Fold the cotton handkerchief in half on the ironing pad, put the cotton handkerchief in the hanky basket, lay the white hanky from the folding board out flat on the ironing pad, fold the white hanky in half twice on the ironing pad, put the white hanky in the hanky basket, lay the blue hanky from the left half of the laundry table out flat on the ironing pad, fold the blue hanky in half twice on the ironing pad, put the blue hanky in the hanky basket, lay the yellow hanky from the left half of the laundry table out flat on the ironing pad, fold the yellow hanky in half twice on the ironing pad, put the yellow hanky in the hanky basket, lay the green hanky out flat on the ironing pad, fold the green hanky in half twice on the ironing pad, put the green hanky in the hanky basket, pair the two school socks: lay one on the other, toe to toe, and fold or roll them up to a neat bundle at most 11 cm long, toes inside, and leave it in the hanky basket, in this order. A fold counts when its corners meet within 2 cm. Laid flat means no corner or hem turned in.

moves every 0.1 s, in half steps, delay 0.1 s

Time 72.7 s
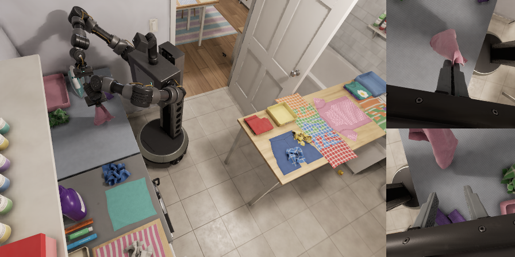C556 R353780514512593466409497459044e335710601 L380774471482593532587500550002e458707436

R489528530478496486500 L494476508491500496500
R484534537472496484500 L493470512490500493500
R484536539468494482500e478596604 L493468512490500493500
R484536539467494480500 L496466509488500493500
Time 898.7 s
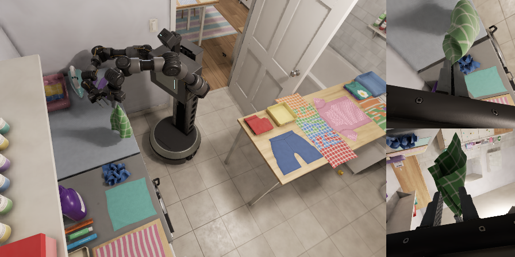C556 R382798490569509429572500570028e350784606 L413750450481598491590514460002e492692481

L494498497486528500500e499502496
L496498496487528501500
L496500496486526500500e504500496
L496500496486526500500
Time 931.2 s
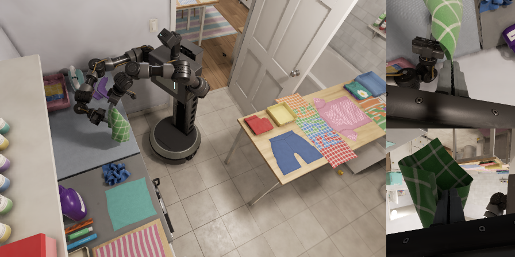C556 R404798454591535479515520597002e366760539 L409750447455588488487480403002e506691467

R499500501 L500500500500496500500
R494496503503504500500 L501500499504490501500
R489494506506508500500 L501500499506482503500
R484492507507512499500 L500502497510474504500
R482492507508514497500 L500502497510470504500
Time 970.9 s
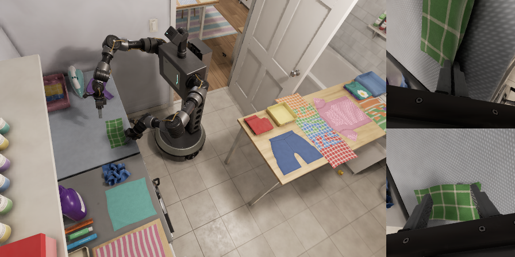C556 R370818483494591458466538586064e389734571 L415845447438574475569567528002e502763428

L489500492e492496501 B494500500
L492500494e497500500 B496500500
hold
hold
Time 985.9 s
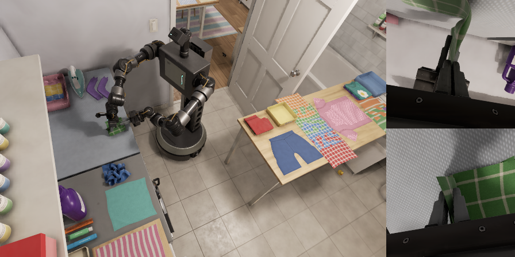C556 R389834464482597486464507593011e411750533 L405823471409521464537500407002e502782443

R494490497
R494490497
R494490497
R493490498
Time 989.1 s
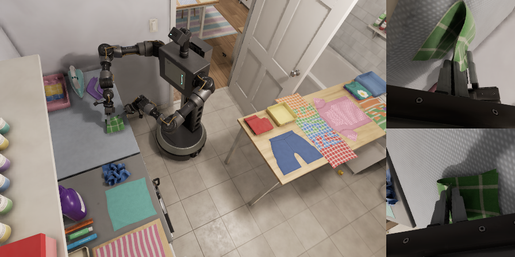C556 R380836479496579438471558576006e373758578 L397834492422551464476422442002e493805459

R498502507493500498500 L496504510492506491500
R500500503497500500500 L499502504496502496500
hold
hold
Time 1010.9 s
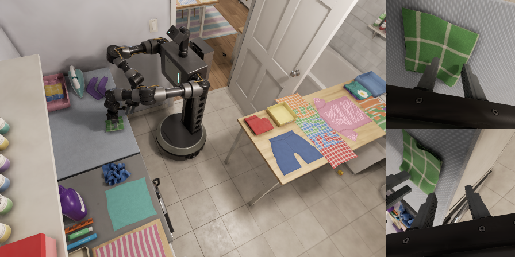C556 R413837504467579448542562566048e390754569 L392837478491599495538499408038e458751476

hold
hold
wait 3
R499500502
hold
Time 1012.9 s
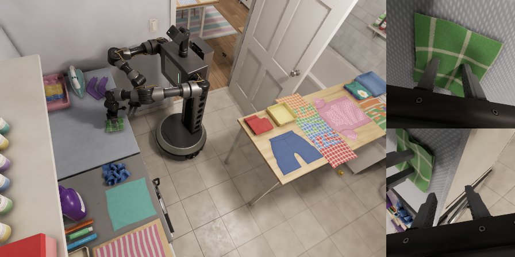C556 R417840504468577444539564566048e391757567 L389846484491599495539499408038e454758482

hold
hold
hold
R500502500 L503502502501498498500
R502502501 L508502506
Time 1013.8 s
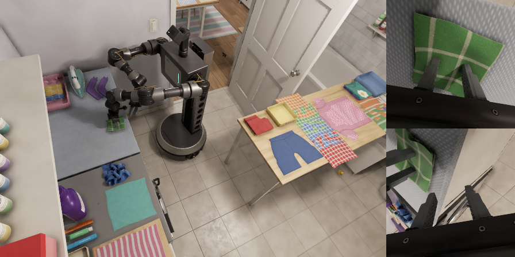C556 R418841504467576444539565566048e392756566 L391846486492600496542500409038e456757479

R504504501 L519502508501494496500
R504504501499500502500 L519502508501494496500
R504502501 L519502511502492497500
R507502500 L520502510502492497500
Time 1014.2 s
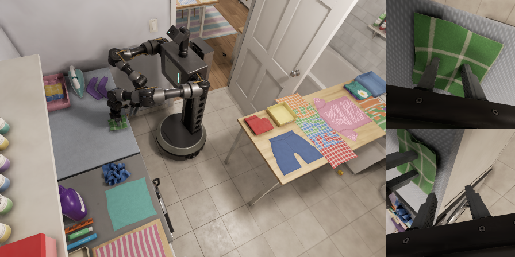C556 R419841504467576444538565566048e393757565 L394846487493600496546500411038e456757478

R507504500 L520502510502494497500
R506504502 L520502510502494497500
R506502502 L520502510502492497500
R506502502 L519502511502492497500
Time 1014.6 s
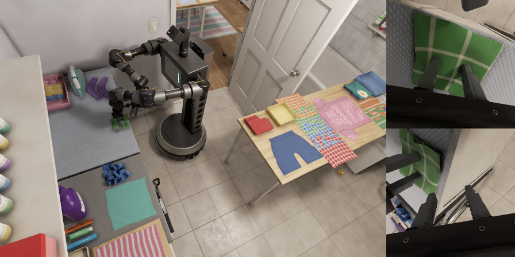C556 R420842505467576444538565566048e394757563 L399846490495600498551500414038e458757475

R504502501 L519502511502494497500
R504504501 L516502509501494496500
L513502507
L508502506501496498500
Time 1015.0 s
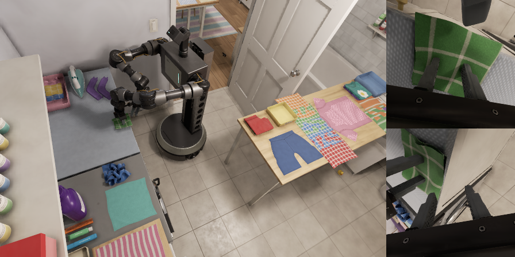C556 R421843505467576444538565566048e394758562 L402846491498600498554500416038e458757474

hold
hold
hold
hold
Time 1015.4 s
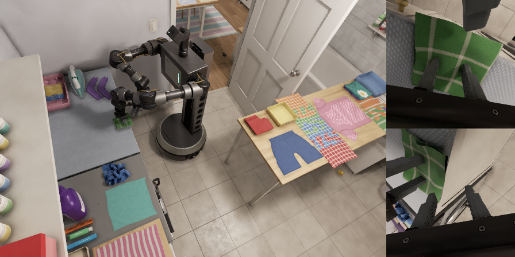C556 R421843505467576444538565566048e394758562 L403846492498600499556500417038e459757473

R495502496496500502500 L503502500502500497500
R491504491492502504500 L501502498505500494500
R485508487489502505500 L501502498504500491500
R482510484488502506496 L500502500505500489500
R478510482487502508500 L500502500507500487500
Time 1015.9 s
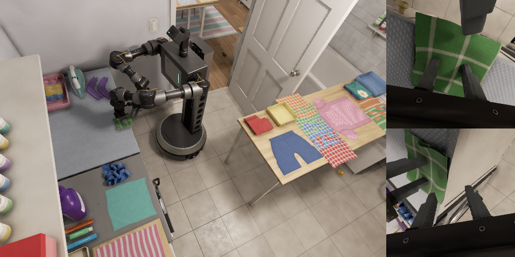C556 R419843503465573441537569562048e394760562 L403846492502600501556500417038e458757475

R478510482487502508500 L500502500507500487500
R480508480 L500502500505500489500e485500534
R482504480496500502495 L500502500505500489500
R484498478 L500502500505500489500
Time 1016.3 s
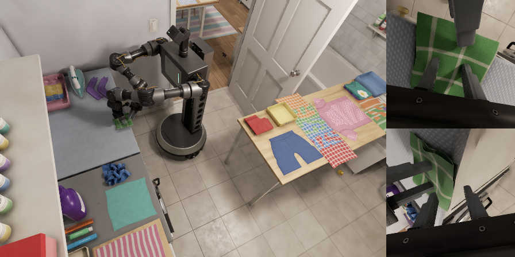C556 R415846500461566436535575556044e392765564 L403846492510599506556500417038e455758481

R487496481500500500495 L500502500504500491500e487504535
R492488487 L498502499502502494500
R496482492500500500495 L500502500502502497500
R496486495 L500502500501500498500
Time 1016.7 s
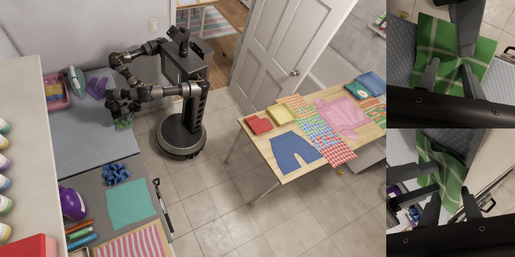C556 R412844496460566436534575556029e391764566 L403846492516598509555499417038e453759488

R496492495500498500495
R497496498
R498498499500500500496
R500500500
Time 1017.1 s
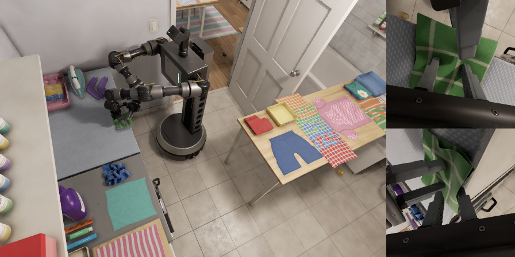C556 R412842495461566435534575556024e391763567 L403846492516598510555499417038e452759488

hold
hold
R499504502500500500495
R500506503
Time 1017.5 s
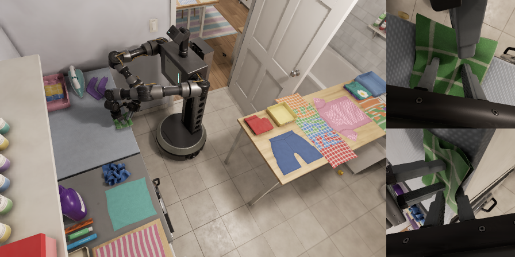C556 R412842495461566436534575556020e391763566 L403846492516598510555499417038e452759488

R500508503500500500495
R503506502 L500498497
R502504501500500500497 L497480490
L497460480500498500500
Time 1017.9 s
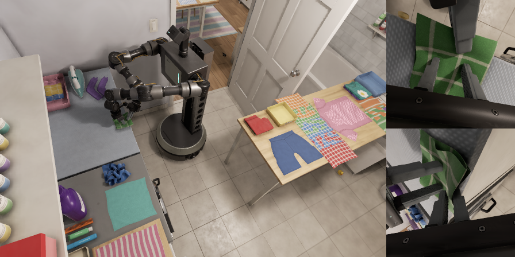C556 R412844495461566436534575556010e391764567 L403846492516598510555499417038e452759488

R500500500500500500497 L504450471502484501500e514460473
L512452467506470502500e527458443
R502502501 L519460467508464503500
L521468468508462503500
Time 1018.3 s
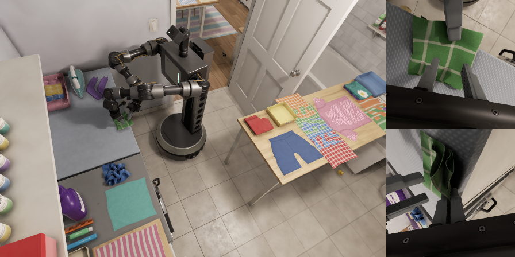C556 R412843495461565435534576556003e391764567 L403837487515598513564501423038e455752483

L519470470506462502500e543476427
R500502503501500498504 L518468471506462502500e544478433
R500502503 L519468474508462503500e547476435
L518470471508462503500e547482438
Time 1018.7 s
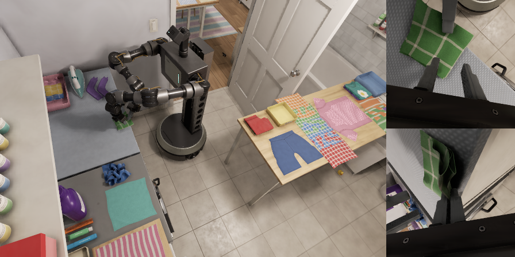C556 R412843495461565435534576555003e391764567 L407830480508598520582505443038e463747467

L520472472508464503500e550484440
L520472472508462503500e548492443
L520472472506462502500
L520472472506462502500
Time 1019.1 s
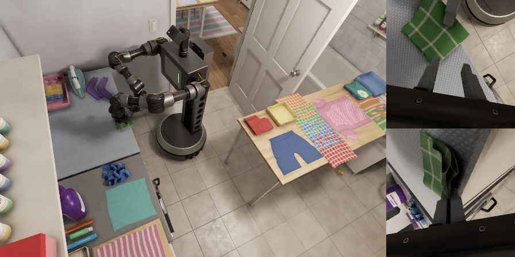C556 R412843495461565435534576556003e390764567 L411824475499596526594510468038e474744455

L522472476508462503500
L525472479508464503500
L527472483508464503500
L531470488508462503500
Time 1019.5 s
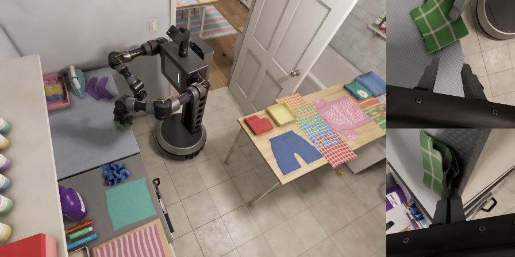C556 R412843495461565435534576556003e390764567 L416818469489595529599513498038e488744442

L535472493508462503500
L537472497506462502500
L538474498506462502500
L539472501508464503500
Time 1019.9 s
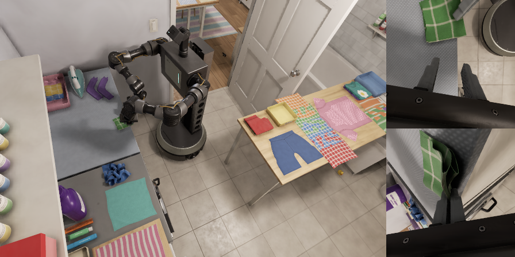C556 R412843495461565435534576556003e390764567 L424812467478593529596514526038e501745433

L540474502508464503500
L542474500508464503500
L542474500506462502500
L542472500506462502500e556490484
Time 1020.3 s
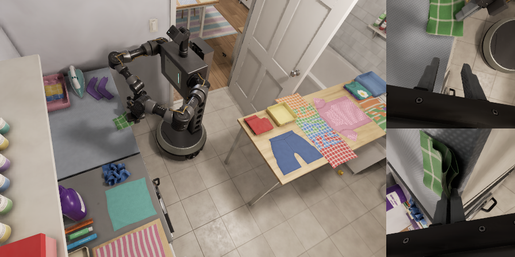C556 R412843495461565435534576556003e390764567 L431807467469591527587515548038e510746429

L543472502508462503500
L543472502508462503500
L542474500508464503500
L542474500506464502500
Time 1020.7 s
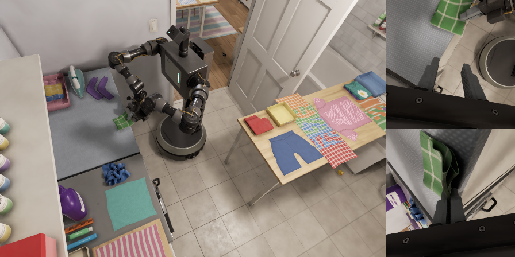C556 R412843495461565435534576556003e390764567 L440801467461589522570514570038e522745425

L542472500506464502500
L542472500506462502500
L540474499508464503500e545474503
L536478499506470502500e543466506
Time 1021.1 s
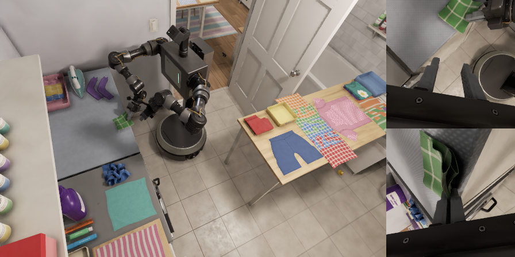C556 R412843495461565435534576556003e390764567 L449796467454588514548512587038e531743424

L527484500504478501500e531474505
L517490500503486500500
L507496500503492500500
hold
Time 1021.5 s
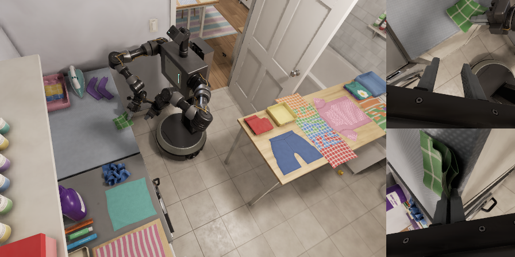C556 R412843495461565435534576555003e390765567 L455792467451587508532509594038e538738425

L500500500500500500500
hold
hold
R497488500508500496500e502474497
R494470498516500492500
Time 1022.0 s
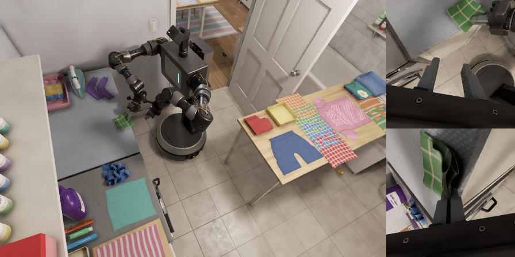C556 R412843495461565435534576556003e390764567 L455792467451587508531509595038e538738425

R491454496520504482500
R486444495518510476500
R479444495510514473500
R479452495504518471500
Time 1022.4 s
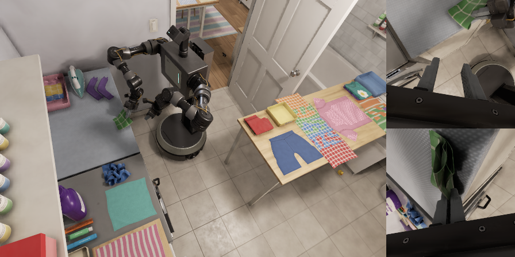C556 R410835495467576444544565562003e390754569 L455792467451587509531509595038e538737425

R477458494499520470500
R477460494499522470500
R477460494499522470500
R476456495498522472500
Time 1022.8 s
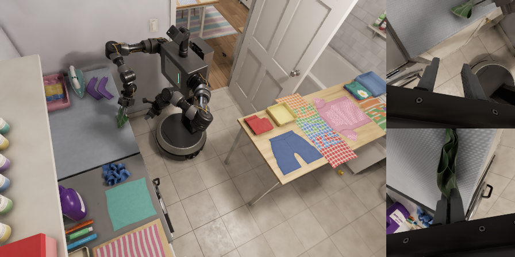C556 R405826493476583449565552555003e387749575 L455792467451587508531509595038e538737425

R470450498498520472500e488480531
R462446502497520473500e488472538
R456444510499518477500e486478539
R452444515500516480500e487478542
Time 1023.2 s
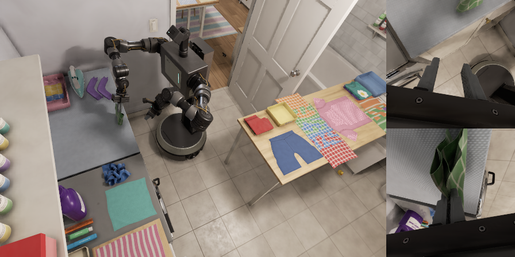C556 R398815493487586451583537542003e384744584 L455792467451587509531509595038e538738425

R455448514500512483500
R459454512499510484500
R469464509498510489500
R480476508499506492500
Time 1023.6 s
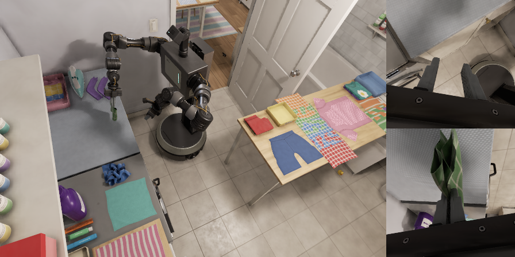C556 R390805496493587451589527536003e382741589 L455792467451587508531509595038e538737425

R489488505
hold
hold
hold
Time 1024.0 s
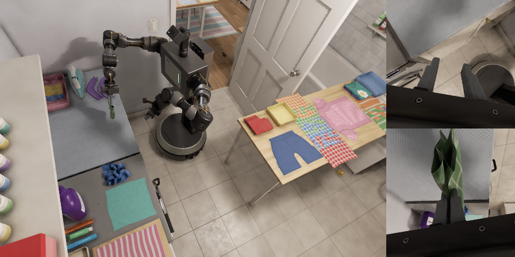C556 R387802497495587451591524533003e382740591 L455792467451587508531509595038e538737425

hold
hold
hold
B502500501
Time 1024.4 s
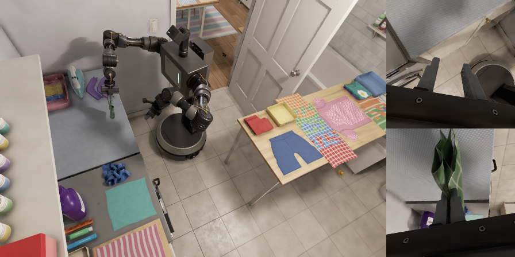C556 R387802497494587451591524533003e382740591 L455792467451587508531509595038e538737425

B509500506
B521500516
B535501526
R494506491 B547501534
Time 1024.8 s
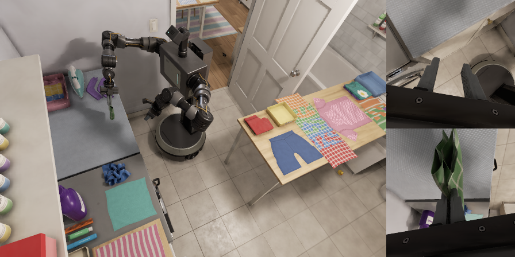C556 R386801490496587450590525536003e374740580 L454791463450586506528509595038e537737421

L496506492 B555502538
R499502494 B559502542
L503498500 B561502544
B560502542
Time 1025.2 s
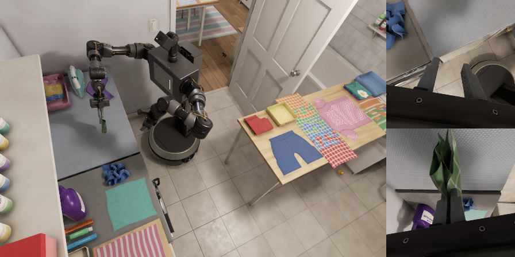C556 R378802463501587451586524545003e361740555 L449792442450587502518509598038e537738412

B556502540
R499502499 B546502533
B536501525
B523501515
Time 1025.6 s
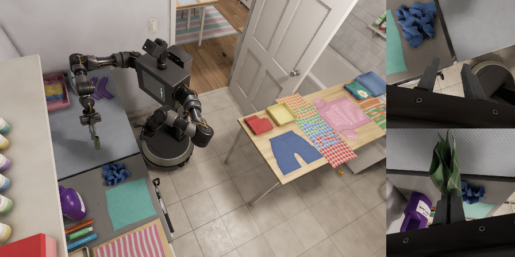C556 R374803428508587452579524556003e344740517 L447793417450587496506508600038e539738399

R502494512 L502496509 B510500506
hold
hold
R500498500
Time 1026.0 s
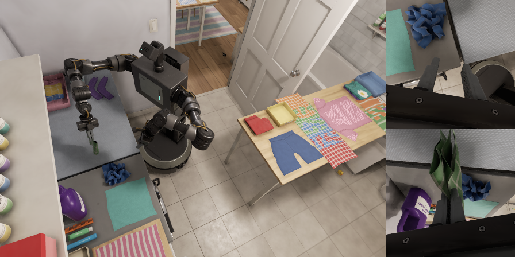C556 R374802424508587452578524557003e342740513 L447792414450587495504508600038e538738397

hold
hold
hold
hold
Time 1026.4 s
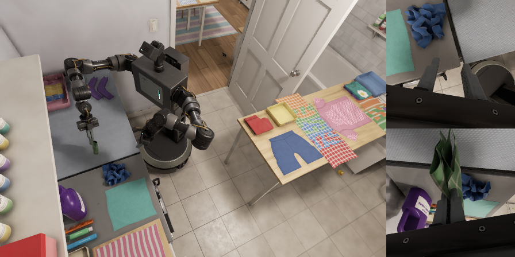C556 R374802424508587452579524557003e342740514 L447792414450587495504509600038e538738397

hold
hold
E498500
E483498
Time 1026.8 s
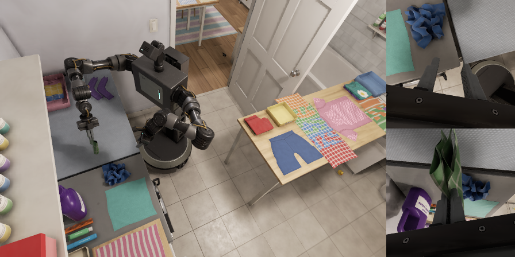C556 R374802425508587451578524557003e343740514 L447792415450587494504509600038e538738397

E454494
E420490
E390486
E374484
